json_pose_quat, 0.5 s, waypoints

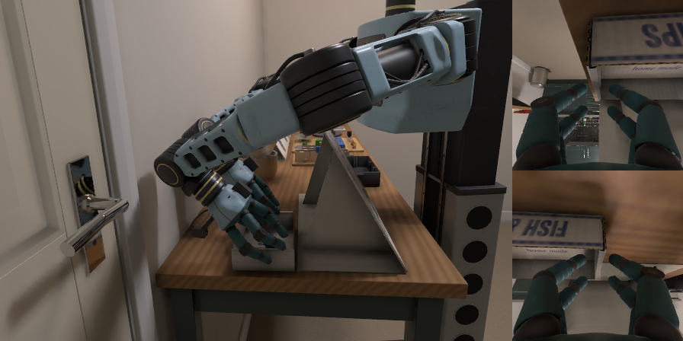R 358 77 48, -63 3 -78, -5 -100 0, 30, tips 19 -23 131, 19 23 131, -19 23 131, -19 -23 131. L 358 256 54, -72 14 -68, -18 -98 0, 29, tips 19 23 131, 19 -23 131, -19 -23 131, -19 22 131. Base. Camera 390 858 359, -1 -96 -27, -100 2 -4
{"right": {"position": [0.358, 0.077, 0.048], "rotation": [0.008, -0.942, 0.024, 0.333], "gripper": 0.030, "thumb": [0.019, -0.023, 0.131], "index": [0.019, 0.023, 0.131], "middle": [-0.019, 0.023, 0.131], "ring": [-0.019, -0.023, 0.131]}, "left": {"position": [0.358, 0.256, 0.054], "rotation": [0.038, -0.913, 0.085, 0.398], "gripper": 0.029, "thumb": [0.019, 0.023, 0.131], "index": [0.019, -0.023, 0.131], "middle": [-0.019, -0.023, 0.131], "ring": [-0.019, 0.022, 0.131]}, "base": [0.000, 0.000, 0.000]}

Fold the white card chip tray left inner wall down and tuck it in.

{"right": {"position": [0.352, 0.062, 0.135], "rotation": [0.008, -0.979, 0.049, 0.196], "thumb": [0.019, -0.022, 0.131], "index": [0.019, 0.024, 0.131], "middle": [-0.019, 0.024, 0.131]}, "left": {"position": [0.369, 0.273, 0.132], "rotation": [0.019, -0.973, 0.072, 0.219], "thumb": [0.019, 0.022, 0.131], "middle": [-0.019, -0.022, 0.131], "ring": [-0.019, 0.023, 0.130]}}
